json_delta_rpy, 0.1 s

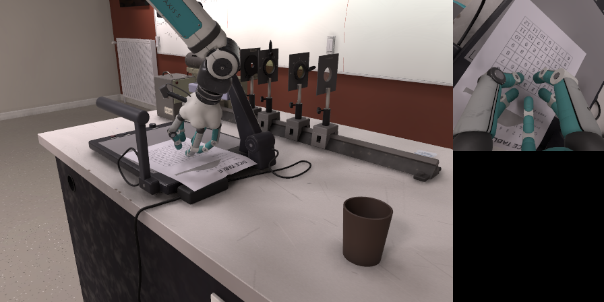R 440 -452 78, 33 38 -87, 54 -83 -16, 36, tips 0 -26 147, 25 -8 147, 15 21 146, -15 21 146, -25 -8 147. Camera -419 -603 379, 94 6 -35, 6 -100 -2

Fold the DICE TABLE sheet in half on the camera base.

{"arm": {"position": {"x": 1.9, "y": 1.9, "z": -4.4}, "rotation": {"roll": 0.2, "pitch": 0.1, "yaw": 0.1}, "grip": 0.22}}
